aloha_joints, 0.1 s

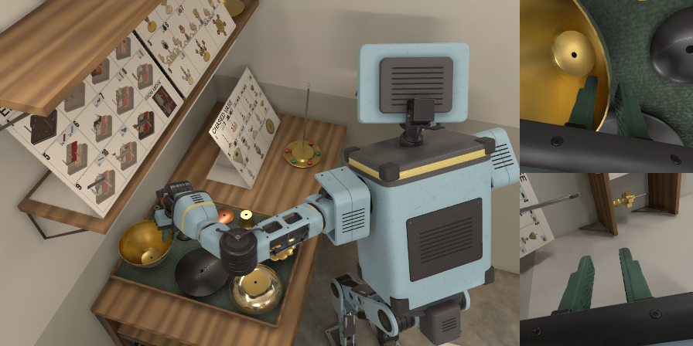R joints 64 25 -32 138 18 -35 -60, 477 -34 341, 62 70 34, -23 -25 94, 29. L joints 103 111 -81 96 77 -80 -3, 264 745 84, -4 31 -95, 14 -94 -31, 21. Torso joints 362. Base. Camera -591 700 1274, 64 -21 -74, -32 -95 -1
[1.790, 1.934, -1.422, 1.672, 1.346, -1.389, -0.058, 0.19, 1.113, 0.444, -0.567, 2.414, 0.315, -0.613, -1.039, 0.26, 0.362, 0.000, 0.000, 0.000]

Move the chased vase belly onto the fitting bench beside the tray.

[1.782, 1.933, -1.435, 1.675, 1.330, -1.371, -0.047, 0.19, 1.113, 0.444, -0.567, 2.414, 0.315, -0.613, -1.039, 0.26, 0.362, 0.000, 0.000, 0.000]
